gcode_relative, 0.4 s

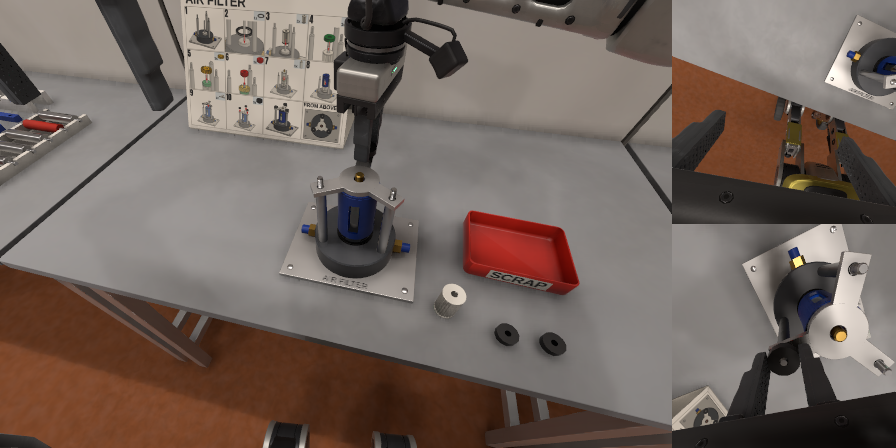R 470 -7 178, 0 0 -100, -95 33 0, 29. L 332 230 314, 0 0 -100, 0 -100 0, 110. Base. Head 5 50. Camera 117 7 420, 64 6 -77, 9 -100 0

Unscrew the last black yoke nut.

T1 G91 G1 X0.7 Y0.1 Z0.1 A0.0 B-0.1 C34.6 S25.3
